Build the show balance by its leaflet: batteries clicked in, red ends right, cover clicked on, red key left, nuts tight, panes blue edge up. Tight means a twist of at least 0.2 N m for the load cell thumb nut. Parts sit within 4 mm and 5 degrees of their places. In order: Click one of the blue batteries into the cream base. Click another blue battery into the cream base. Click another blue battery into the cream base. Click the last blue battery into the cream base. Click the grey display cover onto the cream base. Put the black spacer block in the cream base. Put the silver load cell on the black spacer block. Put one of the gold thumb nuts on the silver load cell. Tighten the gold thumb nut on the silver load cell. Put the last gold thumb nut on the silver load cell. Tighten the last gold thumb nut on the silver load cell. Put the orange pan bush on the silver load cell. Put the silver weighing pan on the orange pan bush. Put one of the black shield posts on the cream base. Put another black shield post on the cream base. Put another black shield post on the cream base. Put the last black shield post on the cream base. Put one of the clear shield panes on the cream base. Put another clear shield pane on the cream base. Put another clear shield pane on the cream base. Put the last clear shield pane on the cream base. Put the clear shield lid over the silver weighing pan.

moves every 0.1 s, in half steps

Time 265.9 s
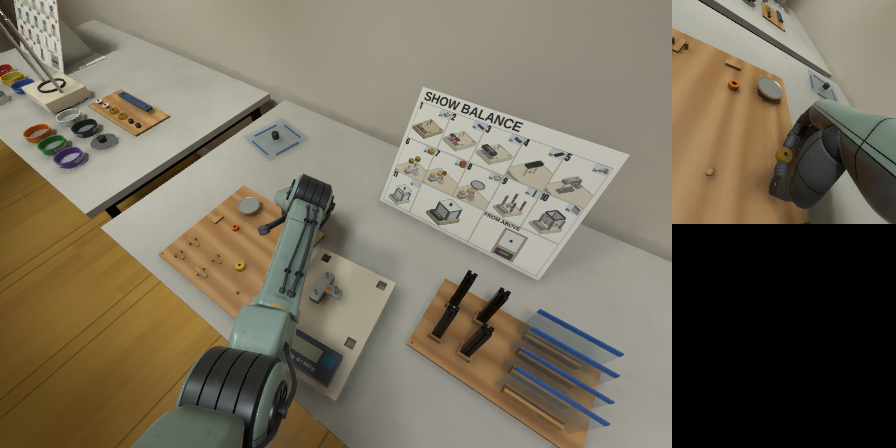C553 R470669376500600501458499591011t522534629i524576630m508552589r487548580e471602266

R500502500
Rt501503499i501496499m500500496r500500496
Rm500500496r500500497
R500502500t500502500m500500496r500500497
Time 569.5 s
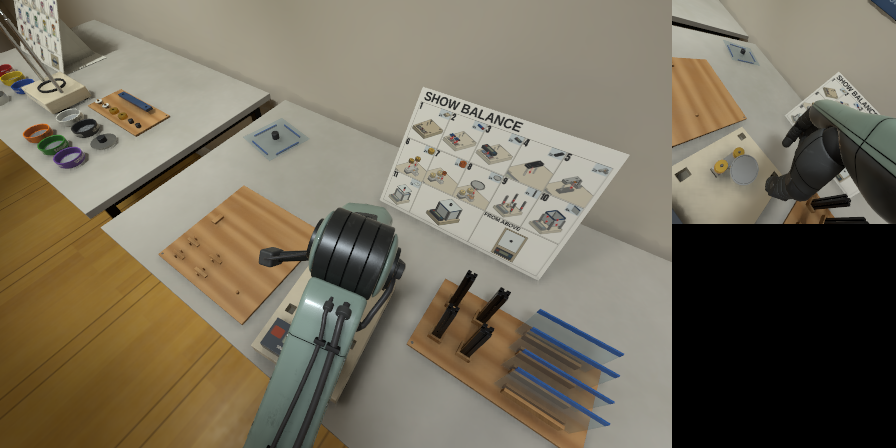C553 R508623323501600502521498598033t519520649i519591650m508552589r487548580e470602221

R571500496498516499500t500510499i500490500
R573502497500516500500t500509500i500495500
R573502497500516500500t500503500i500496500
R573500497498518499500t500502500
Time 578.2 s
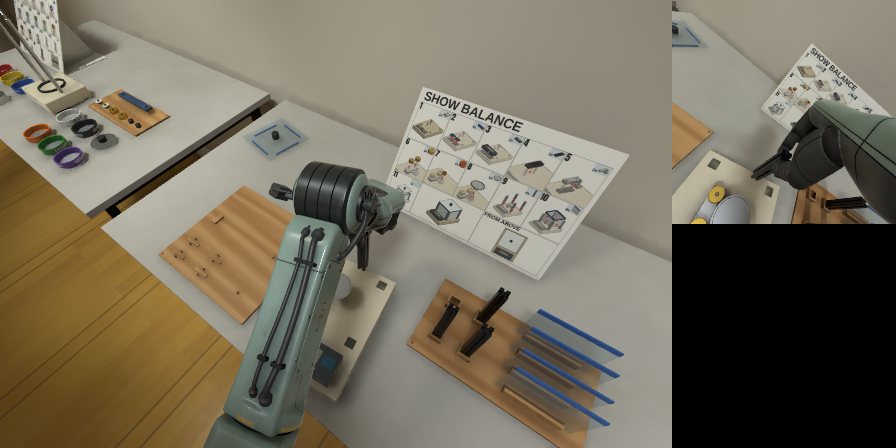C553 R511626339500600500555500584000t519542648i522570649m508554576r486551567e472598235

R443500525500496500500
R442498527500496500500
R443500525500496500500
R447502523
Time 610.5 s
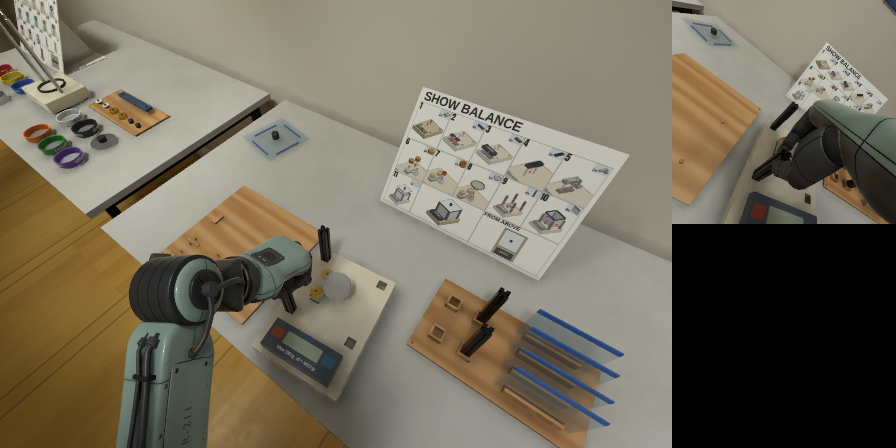C553 R475635317503600503559496580000t520543647i522570649m509554576r487551568e459605207

R500502500
R500502500
R500504500
hold
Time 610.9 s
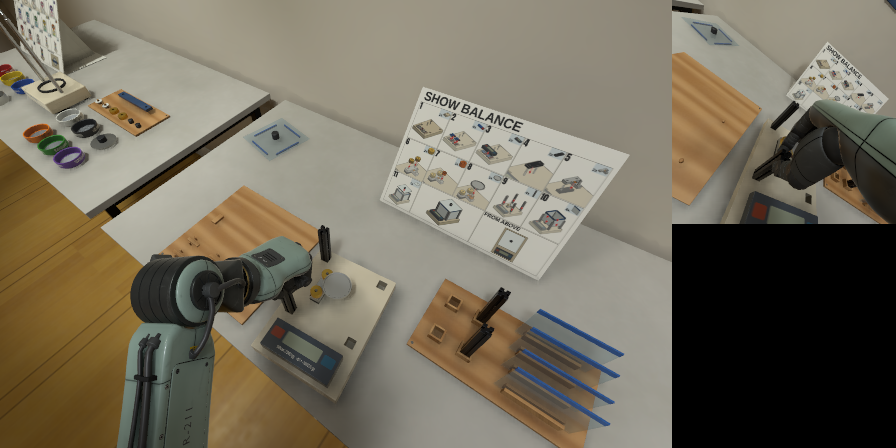C553 R475636317503600503559496580000t520543647i522570649m509554576r487551568e459605207

R498502499
hold
R500504500
hold
R500500500
hold
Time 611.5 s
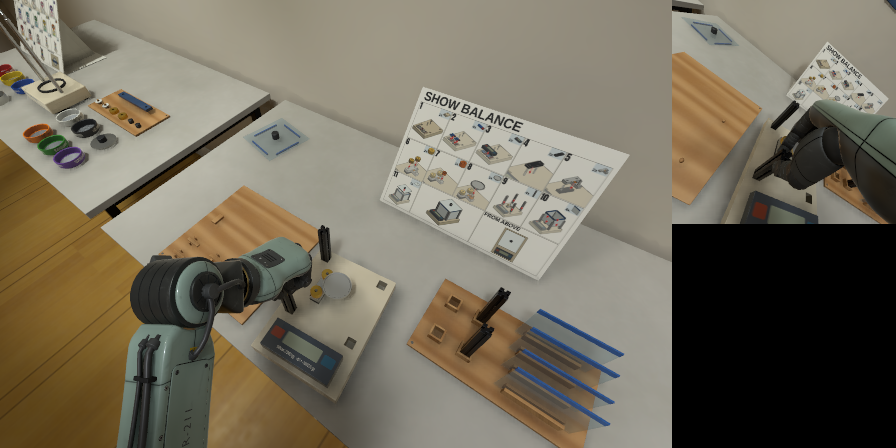C553 R475636317503600503559496580000t520543647i522570649m509554576r487551568e458605206

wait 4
Rt502507498
Rt500503499i500496499
Rt500499500i500501500
hold
Ri500501500
Rt501499500i500501500
Rt501497500i500502500
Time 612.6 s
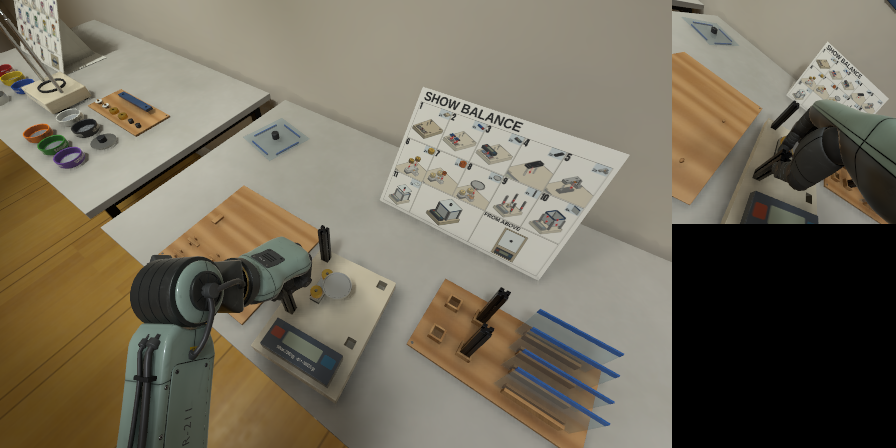C553 R475636317503600503559496580002t520541647i522572649m509554576r487551568e458605206

Rt500491500i499507500m500500502r500499502
Rt500488501i499508501m500499506r500498506
Rt499488501i498507501m500498509r500497508
Rt500490501m499498509r500498508
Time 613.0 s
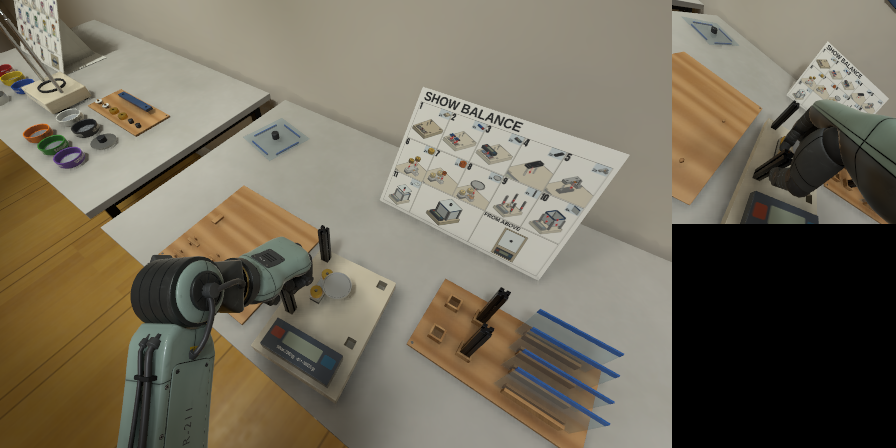C553 R475636317503600503559496580018t519529648i520580650m509552583r487548575e459605207

Rt500498501i499502500m499500506r500499506
Rt500502500m500500503
Rm500501503
hold
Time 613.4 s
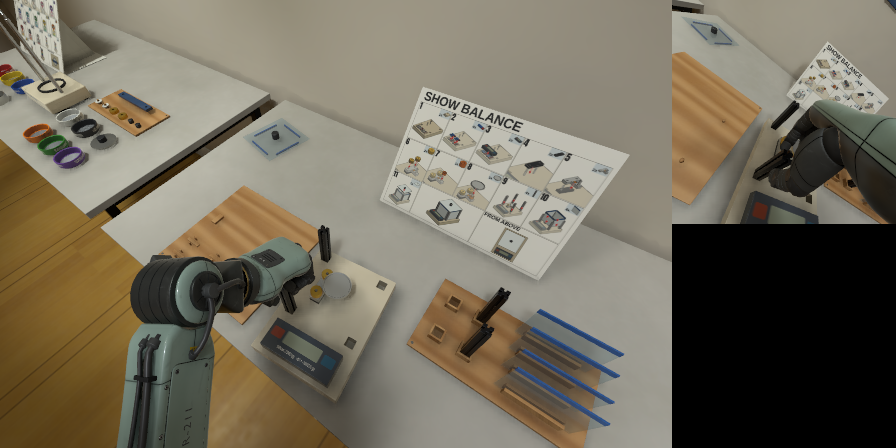C553 R475636317503600503559496580019t520529648i520582650m508552588r487548579e458605206

Rt500501500
hold
hold
R500490500
R501478498
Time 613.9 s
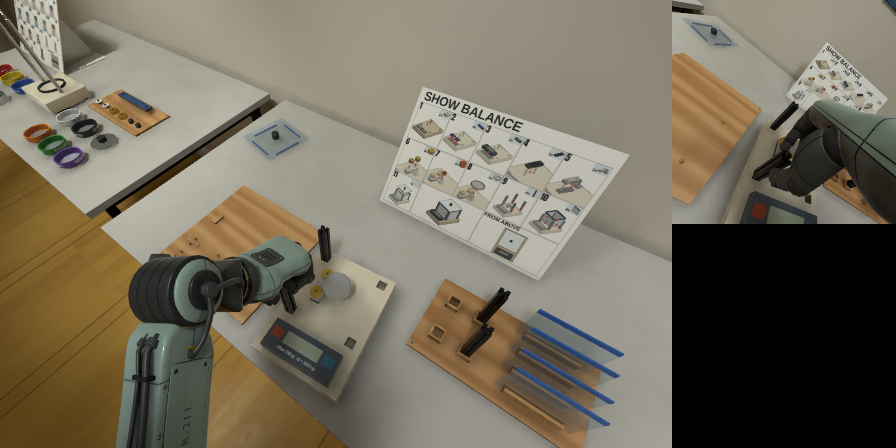C553 R475634317503600503559496580018t520530648i520582650m508552589r487548579e458605207

R501464498
R504454498
R524460499
R552474500
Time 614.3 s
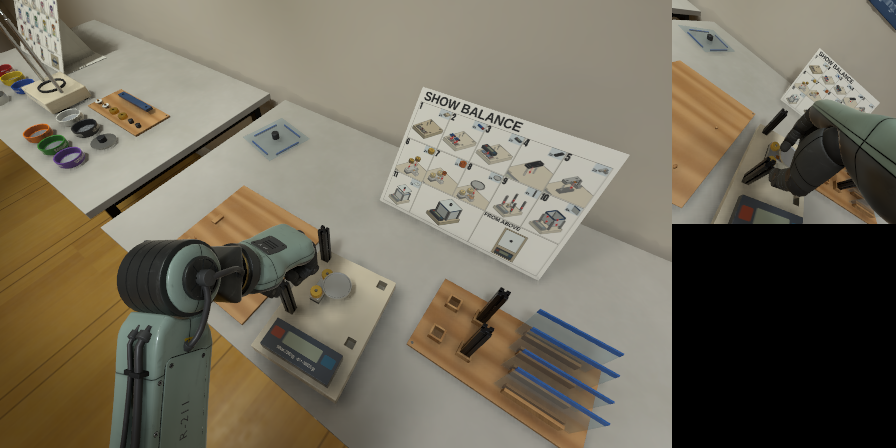C553 R478626317503600503559496580018t520530648i520582650m508552589r487548579e459605209

R572488499499502502500
R581496495
R584500495498502499500
R586500496498502499500
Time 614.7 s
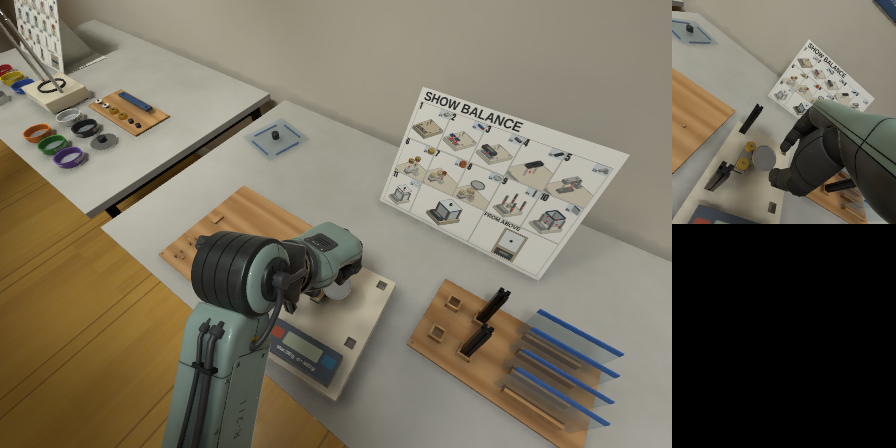C553 R496625316502600502560497580018t520530648i520582650m508552589r487548579e462604212

R586500496
R585502493500502500500
R584500495500504500500
R586500496
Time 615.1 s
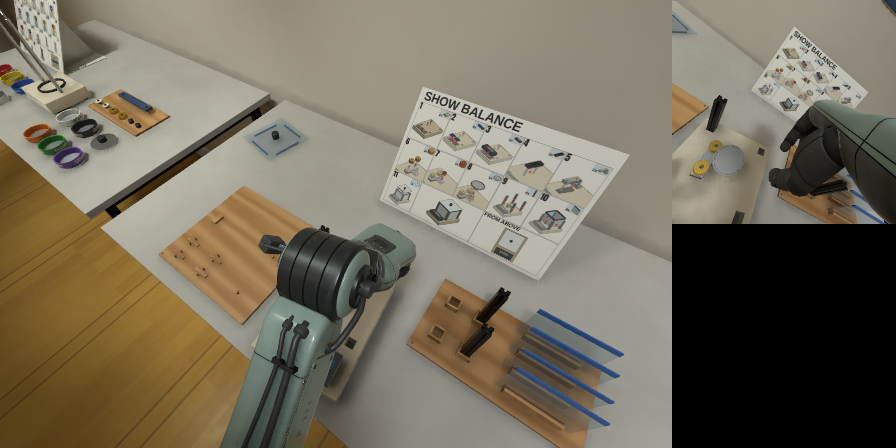C553 R515625315501600501562498579018t520530648i520582650m508552589r487548579e466604216

R583500496
R583500496499502497500
R586500496499504497500
R585500497500504500500
